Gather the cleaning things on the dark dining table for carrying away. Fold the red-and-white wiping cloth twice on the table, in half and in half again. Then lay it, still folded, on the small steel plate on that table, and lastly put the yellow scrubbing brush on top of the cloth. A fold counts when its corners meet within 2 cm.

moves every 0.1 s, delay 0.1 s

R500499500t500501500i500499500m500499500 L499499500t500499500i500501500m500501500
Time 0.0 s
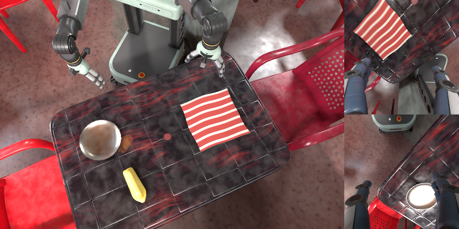C571 R413736376500600500592500462126t500425646i512574647m488574647e413677401 L539711378500600500408500538126t500575645i512426647m488426647e530657400

R507500500499501499500t500512500i500488500m500488500 L502502500500502500500t500488500i500512500m500512500
R518501499498504498500 L505506501500504500500t500488500i500512500m500512500
R533503497496507496500t500510499i500490499m500490499 L510512502500507500500t500490500i500511500m500511500
R546505496494510495500t500507499i500490499m500490499 L514516502500510500500t500493500i500511500m500511500
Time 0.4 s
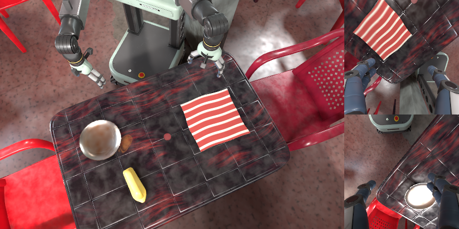C571 R419736376502600498591497458107t500437646i512561647m488561647e417678402 L541713378500600500409500542107t500563646i512439647m488439647e532659400

R554506495493511494500t500506500i500489500m500489500 L517520502500512500500t500494500i500511500m500511500
R557506496493512493500t500506500i500488500m500488500 L518521502500512500500t500494500i500511500m500511500
R558506495493512493500t500506500i500488500m500488500 L518521502500512500500t500494500i500511500m500511500
R558506495493512492500t500507500i500488500m500488500 L518521502500513500500t500493500i500511500m500511500
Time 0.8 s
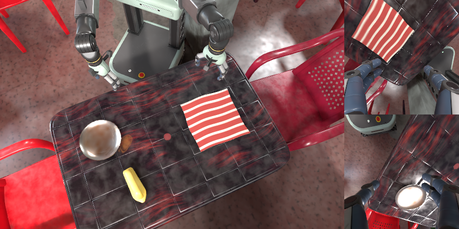C571 R437739374508599490584488447088t500444646i512549647m488549647e428680405 L547720379500600500416499554089t500556646i512450647m488450647e536664400

R558506495493512492500t500508500i500488500m500488500 L517521502500513499500t500492500i500511500m500511500
R558506495493513493500t500509500i500488500m500488500 L517521502499513499500t500491500i500512500m500512500
R558506495493512493500t500509500i500495500m500495500 L517521502499513500500t500491500i500511500m500511500
R558506495493512493500t500509500i500495500m500495500 L517521502500512500500t500491500i500505500m500505500
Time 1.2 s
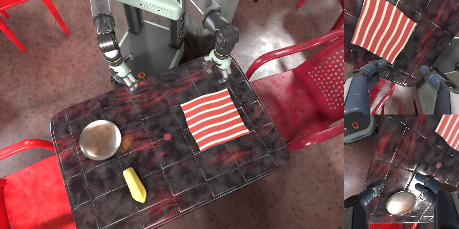C571 R462742371514596478572475435062t500455646i512534647m488534647e447684409 L554729379500600500427500569062t500545646i512466647m488466647e543672401

R557506496492512493500t500509500i500496500m500496500 L518521501500512500500t500491500i500504500m500504500
R558506496492512493500t500504500i500499500m500499500 L517521501500512499500t500489500
R558506496492512493500t500508499i500492499m500492499 L518521502500513500500t500496499i500505499m500505499
R558506495493512492500t500505500i500498500m500498500 L518521502500513500500t500487497i500512497m500512497
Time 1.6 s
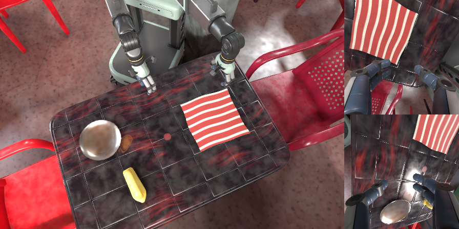C571 R481744370518593468560464429053t500462646i512532647m488532647e459687412 L560737380500600500437500578049t500535646i512469647m488469647e547677401

R558506495493512492500t500505500 L517521502500513500500t500497500i500499500m500499500
R558506495493512493500t500509498i500495499m500495499 L517520502500512499500i500496501m500496501
R556506496493512493500t500501500i500501500m500501500 L516520502500512499500t500503501
R553506496492513493500m500502500 L516519502500513500500
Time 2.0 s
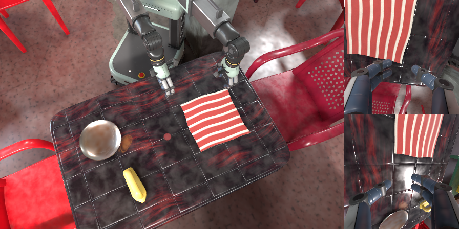C571 R503746367520588457545453424039t500471644i512527646m488527646e476691415 L567745380500600500451500587043t500531646i512471647m488471647e553684401

R548508496493512493500t500497501 L514520501500512500500
R542512495494509494500 L513522499499510500500
R533523492496506496500i500501500 L511531495499507499500
R525537489 L509542491
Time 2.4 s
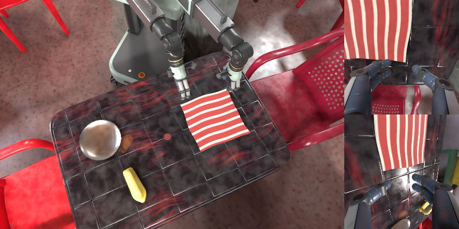C571 R522751365520582447529443423044t500469645i512530646m488530646e495699417 L573755380500600500465500594045t500532646i512470647m488470647e559693401

R515543488 L507545490
R508539489 L504540490500500500500
R503526493 L502526493
L500512497
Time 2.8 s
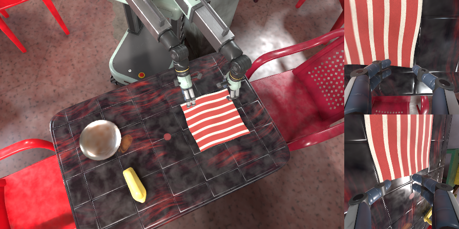C571 R526766361519582446528443423044t500469645i512530646m488530646e499712414 L575770376500600500466500594045t500532646i512470647m488470647e561705397

R499503500
hold
hold
hold
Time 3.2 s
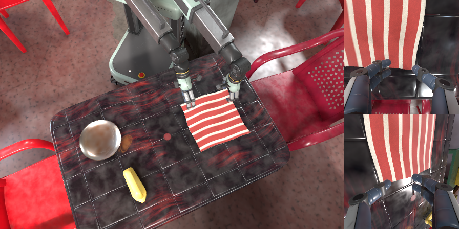C571 R526767361520582446528443423044t500469645i512530646m488530646e499712413 L575771376500600500466500594045t500532646i512470647m488470647e561706397

hold
hold
R499498500 L499498500
L499497500
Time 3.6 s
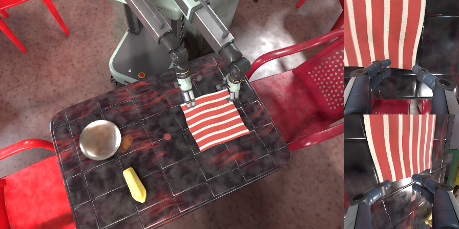C571 R526767361520582446528443423044t500469645i512530646m488530646e499712413 L575771376500600500466500594045t500532646i512470647m488470647e561706397

R499498500
hold
L499499500
hold
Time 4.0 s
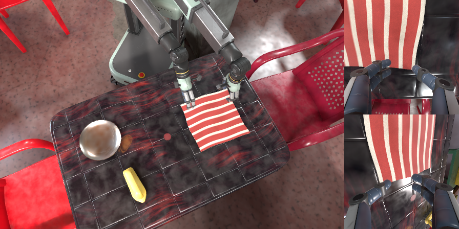C571 R526766361520582446528443423044t500469645i512530646m488530646e499712413 L575770376500600500466500594045t500532646i512470647m488470647e561706397

hold
R500501500499500499500 L500501499
R500503499 L500503499
R500505499 L500505498
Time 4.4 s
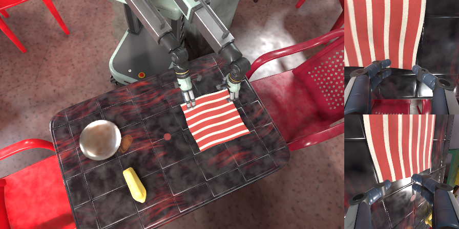C571 R526767361520582446528442423045t500469645i512530646m488530646e499712414 L575771376500600500466500594045t500532646i512470647m488470647e561706397

R500505499499500500500 L501505498
R500505499498501500500 L501505498
R501504499498501499500 L501505498
R501504499 L500505498
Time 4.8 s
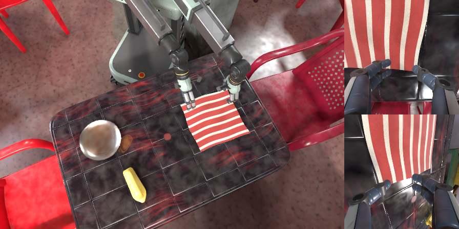C571 R527769360520581444527441424045t500469645i512530646m488530646e499715414 L576773375500600500466500594045t500532646i512470647m488470647e562708396

R501504499499500499500 L500505498500501500500
R500505499 L500505499
R500505499499500499500 L501505499
R500506499498500499500 L501505499
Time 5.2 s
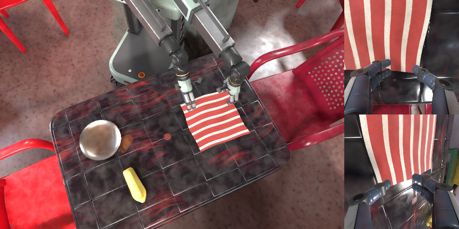C571 R527771360520580443527440425045t500469645i512530646m488530646e500717414 L576775375500600500466500594045t500532646i512470647m488470647e562710395

R500506499 L500505499
R500505499 L500506499
R500505499 L500506499
R499505500 L500506499
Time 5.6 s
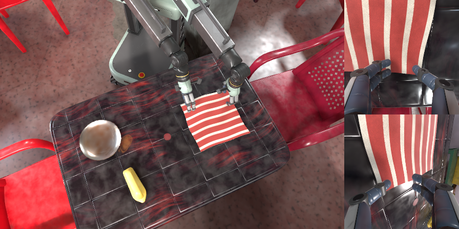C571 R527774359521579442526438426045t500469645i512530646m488530646e500720414 L577778374500600500466500594045t500532646i512470647m488470647e563712394

R499505500 L500505499
R499505500 L499505500
R499499500 L499499500
hold
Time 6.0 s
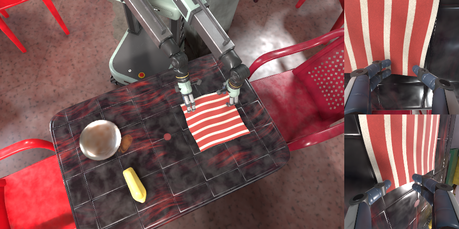C571 R527775359521579442526438426044t500469645i512530646m488530646e500722414 L577780374500600500466500594045t500532646i512470647m488470647e563713394

hold
hold
hold
hold
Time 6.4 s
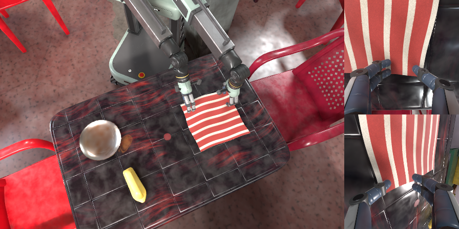C571 R527775359521579442526438426044t500469645i512530646m488530646e500721414 L577779374500600500466500594045t500532646i512470647m488470647e563713394

hold
R500499500 Lm500499500
R500500500
R500501500 L499500500i500499500
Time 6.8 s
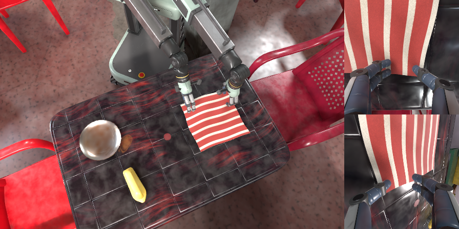C571 R527775359521579442526438426044t500469645i512530646m488530646e500721414 L577779374500600500466500594045t500532646i512470647m488470647e563713394

R499502500
R499502500
hold
R497501502501501500500 L497501501501501500500
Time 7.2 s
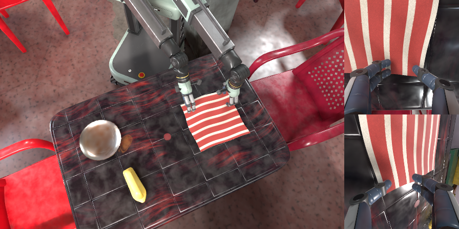C571 R527776359521579442526438426043t500470645i512530646m488530646e500722414 L577780374500600500466500594045t500532646i512469647m488470647e563713394

R493501506503503501500t500498501 L494501503501503500500
R489501511505505502500t500497501 L490500505500505500500
R485501516508507502500t500496501 L486500507500506499500
R482501519509508502500t500495501 L483501508500507499500
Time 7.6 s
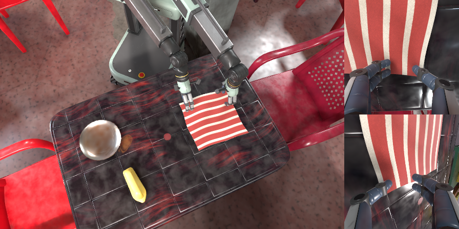C571 R525776362518581445524442422042t500471645i512530646m488530646e499721415 L575780375500600500470500595045t500531646i512469647m488469646e561713395

R480502520510508503500t500494501 L482501508501508500500
R480502520510508503500 L482501508501509500500i500501500
R480502520511508503500t500494501 L482500508501509500500t500501500
R481501520511509502500t500493501 L481500509501509500500
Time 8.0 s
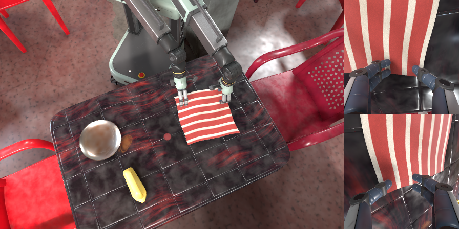C571 R518776369510588453518452414042t500471645i512530646m488530646e498718417 L569780378501600500480500598045t500531645i512469646m488469647e556713398

R481501520511509502500t500493501 L481500508501508500500
R481502520510509501500 L481500508500508500500
R480502520510508501500 L482501508500508500500
R480502520511508501500t500495501 L481500508500509500500m500501500
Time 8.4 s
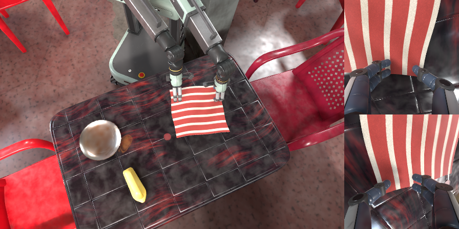C571 R512777377504593465509464407045t500468645i512530646m488530646e495715418 L562780381501600500490500599045t500532645i512469646m488469647e550713401

R480502520511508501500 L481500507501509500500
R481502519511509500500 L481500507501509500500
R481501519511508500500 L481500507501508500500
R481501519511508500500 L480501507500508500500
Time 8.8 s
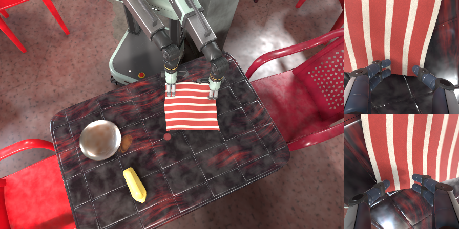C571 R504778385500598479498479402047t500466646i512530646m488530646e490714418 L555780383501600500502500600045t500532645i512470646m488470646e543713405

R481501519511508500500t500498500 L480500507500508500500
R481501519510508499500t500501500 L480500507500509500500
R482501519510508499500t500503500 L480500506501508500500
R484501517509508499500t500504499 L482500506501508500500
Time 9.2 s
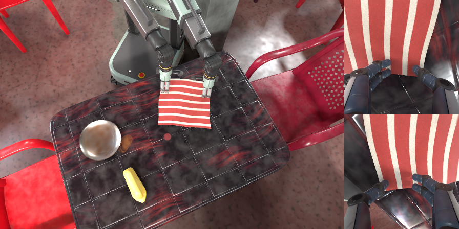C571 R497779392499600492488492401048t500465646i512530646m488530646e484713418 L548780386501600500512500599045t500532645i512470646m488470646e537713408

R486501514508506499500 L485500505501506500500
R490500509506504499500 L490500504500504500500
R495500505503502500500 L494500502i500499500
Lm500499500
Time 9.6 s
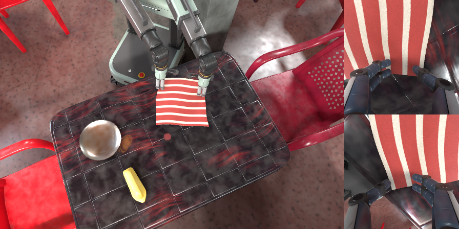C571 R494779396500600500482499402045t500468645i512530646m488530646e481713418 L545780387501600500517500599045t500532645i512470646m488470646e533712409

hold
Li500499501m500499501
Rt500498500i500502500m500502500 Lt500501500i500498501m500498501
R499494499i500503500m500503500 L499495499501501501500t500503500i500496501m500496501
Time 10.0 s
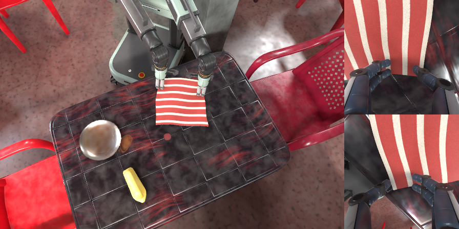C571 R494779396499600500482500402045t500468645i512531646m488530646e481713418 L544780387501600500517500598045t500532645i512470647m488470647e533712409

R499486497 L499487497
R497482488 L497483488m500497500
R494484476501500499500 L495484476500501500500i500500499m500500499
R491491466 L493490466
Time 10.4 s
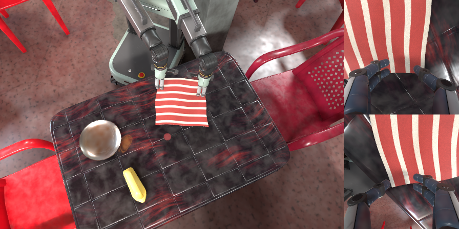C571 R493774393500600500482500402049t500467645i512533646m488533646e480709414 L544775383500600501519499598051t500534645i512466647m488466647e533709405

R490497461 L492495460
R491500464 L492499463
R492501470 L493500470
R495501480 L495500480
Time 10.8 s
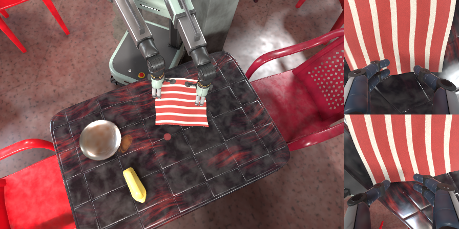C571 R490774381500600501482501402049t500467645i512533646m488533646e479709404 L541774371500600501519499598050t500534645i512467646m488467646e532708395

R497500490499500500500
L499499497
hold
hold
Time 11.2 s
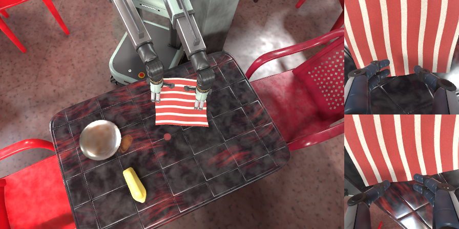C571 R489774377500600500482500402049t500467645i512533646m488533646e478709399 L541774367500600501519499598050t500534645i512467646m488467646e532709390

hold
R500500499500499499500 L500499501500499500500
R502502494499496494500 L502502501500496500500
R503504487499492489500 L505505502499491500500
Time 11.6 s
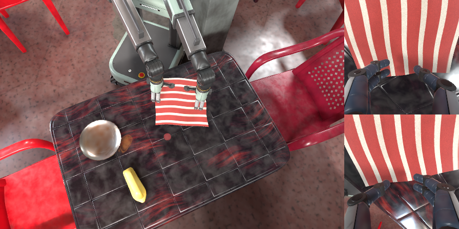C571 R490774376502600500484500401049t500467645i512533646m488533646e477710398 L541775367500600501517499599050t500534645i512467646m488467646e532709390

R504506484498490486500 L507506502499489500500
R504506484498490486500 L506506502499489500500
R503506489498493491500 L504505501499493500500
R502505494499496495500 L502505501
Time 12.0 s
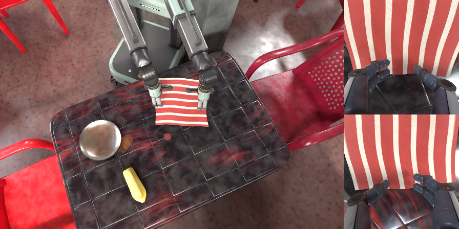C571 R492777371518598499495500400049t500467645i512533646m488533646e471713394 L543777368500600499505501600050t500534645i512467646m488467646e534711391

R501506498 L500505501500499500500
R500506500 L499505501
L499503500
hold
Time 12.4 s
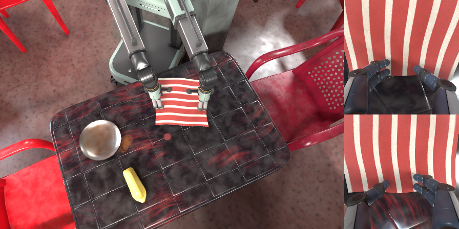C571 R492779370519598499497500400049t500467645i512533646m488533646e471715393 L544779368500600499504501600050t500534645i512467646m488467646e534713391

hold
R499500500
hold
Rm500500501
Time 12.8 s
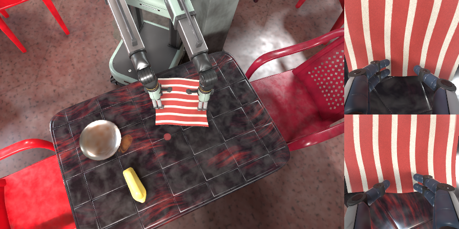C571 R492779370519598499497499400049t500467645i512533646m488533646e471715393 L544779368500600499504501600050t500534645i512467646m488467646e534713391

R499501500 L500501500
R499503500
L499502500
Rm500501501 Lt500499500
